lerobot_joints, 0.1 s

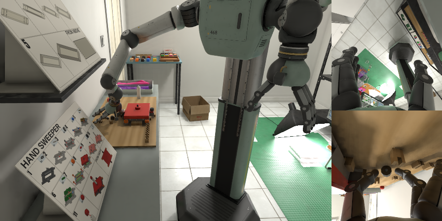R joints 60 51 -101 73 -78 -34 141, 406 -538 832, -19 -54 -82, 94 -34 1, 37, tips 0 -28 145, 23 102 129, 0 27 146, -23 103 129. L joints -31 133 20 119 -56 23 -125, 455 359 1158, 0 0 -100, 0 -100 0, 126, tips 0 76 145, 23 -74 147, 0 -74 147, -23 -74 147. Torso joints 885. Base. Camera 1032 502 1400, -66 -63 -41, -69 72 0
{"right_j1.pos": 59.5, "right_j2.pos": 50.6, "right_j3.pos": -100.9, "right_j4.pos": 73.1, "right_j5.pos": -77.6, "right_j6.pos": -33.6, "right_j7.pos": 141.5, "right_grip.pos": 30, "right_thumb_x.pos": 0.0, "right_thumb_y.pos": -28.3, "right_thumb_z.pos": 145.2, "right_index_x.pos": 23.0, "right_index_y.pos": 102.5, "right_index_z.pos": 129.0, "right_middle_x.pos": 0.0, "right_middle_y.pos": 26.7, "right_middle_z.pos": 146.2, "right_ring_x.pos": -23.0, "right_ring_y.pos": 102.9, "right_ring_z.pos": 128.9, "left_j1.pos": -30.6, "left_j2.pos": 132.8, "left_j3.pos": 20.2, "left_j4.pos": 118.9, "left_j5.pos": -56.3, "left_j6.pos": 22.7, "left_j7.pos": -124.9, "left_grip.pos": 100, "left_thumb_x.pos": 0.0, "left_thumb_y.pos": 75.7, "left_thumb_z.pos": 144.9, "left_index_x.pos": 23.0, "left_index_y.pos": -74.1, "left_index_z.pos": 146.5, "left_middle_x.pos": 0.0, "left_middle_y.pos": -74.1, "left_middle_z.pos": 146.5, "left_ring_x.pos": -23.0, "left_ring_y.pos": -74.1, "left_ring_z.pos": 146.5, "t1.pos": 885.3, "forward.pos": 0.0, "left.pos": 0.0, "turn_left.pos": 0.0}

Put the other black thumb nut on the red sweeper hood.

{"right_j1.pos": 59.5, "right_j2.pos": 50.6, "right_j3.pos": -100.9, "right_j4.pos": 73.2, "right_j5.pos": -77.6, "right_j6.pos": -33.6, "right_j7.pos": 141.5, "right_grip.pos": 23, "right_thumb_x.pos": 0.0, "right_thumb_y.pos": -22.3, "right_thumb_z.pos": 146.2, "right_index_x.pos": 23.0, "right_index_y.pos": 103.5, "right_index_z.pos": 128.0, "right_middle_x.pos": 0.0, "right_middle_y.pos": 23.7, "right_middle_z.pos": 147.2, "right_ring_x.pos": -23.0, "right_ring_y.pos": 103.9, "right_ring_z.pos": 127.9, "left_j1.pos": -30.6, "left_j2.pos": 132.8, "left_j3.pos": 20.2, "left_j4.pos": 119.0, "left_j5.pos": -56.3, "left_j6.pos": 22.7, "left_j7.pos": -124.9, "left_grip.pos": 100, "left_thumb_x.pos": 0.0, "left_thumb_y.pos": 75.8, "left_thumb_z.pos": 144.9, "left_index_x.pos": 23.0, "left_index_y.pos": -74.1, "left_index_z.pos": 146.5, "left_middle_x.pos": 0.0, "left_middle_y.pos": -74.1, "left_middle_z.pos": 146.5, "left_ring_x.pos": -23.0, "left_ring_y.pos": -74.1, "left_ring_z.pos": 146.5, "t1.pos": 885.3, "forward.pos": 0.0, "left.pos": -0.2, "turn_left.pos": 0.0}
